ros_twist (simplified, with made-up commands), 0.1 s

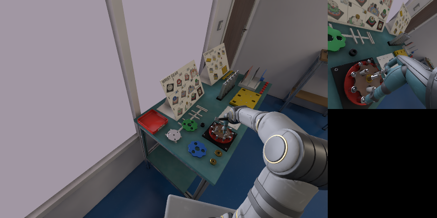R 557 -65 907, -4 -4 -100, 99 -13 -4, 76, tips 13 -12 103, 18 35 54, 4 118 95. Base. Camera 21 175 1481, 72 15 -68, 20 -98 0

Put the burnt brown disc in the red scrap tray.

twist: {linear: {x: 0.007, y: 0.005, z: -0.092}, angular: {x: 0.00, y: 0.00, z: 0.00}}
gripper: {position: 0.076}
thumb: {thumb_x: 0.000, thumb_y: 0.000, thumb_z: 0.000}
index: {index_x: 0.000, index_y: 0.000, index_z: 0.000}
middle: {middle_x: 0.000, middle_y: 0.000, middle_z: 0.000}
cmd_vel: {linear: {x: 0.000, y: 0.000}, angular: {z: 0.00}}
